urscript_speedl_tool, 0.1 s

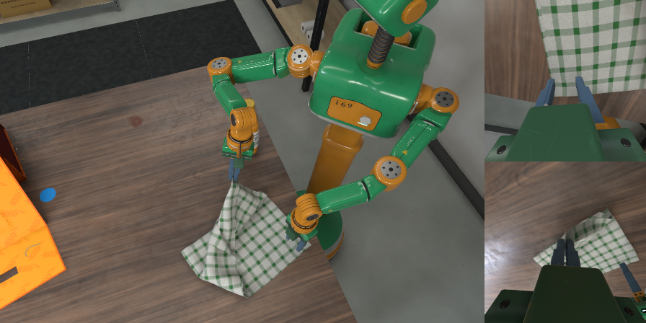R -30 891 500, -13 98 -16, 99 11 -13, 3. L 150 993 335, -3 100 -3, -60 1 80, 35. Camera 1043, 0 85 52, 100 0 0

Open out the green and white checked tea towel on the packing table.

speedl(in_tool([0.000, 0.000, 0.000, 0.00, 0.00, 0.00]), a=5) # right
rq_move(236) # right
speedl(in_tool([0.000, 0.000, 0.000, 0.00, 0.00, 0.00]), a=5) # left
rq_move(144) # left
